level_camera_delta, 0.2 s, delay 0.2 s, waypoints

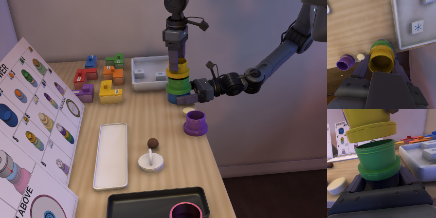R 34 537 1024, -98 9 -18, -18 0 98, 81. L 35 417 1026, 0 100 0, 35 0 94, 65. Base. Camera 557, -2 50 86, 100 3 0

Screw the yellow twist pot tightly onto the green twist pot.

R500500500500500500491 L501503500500500500496 B500501500
